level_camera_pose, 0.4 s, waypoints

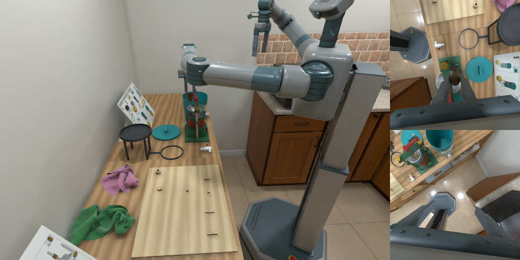R 392 257 1366, 0 100 0, 63 0 78, 128. L -34 471 1195, 0 100 -1, -100 0 -3, 29. Base. Camera 771, -1 51 86, 100 1 0
R598564591500600500563500578128 L491618549500600499400500497029 B500500500

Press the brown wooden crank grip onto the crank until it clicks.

R598564592 L500606583500600500400499496001
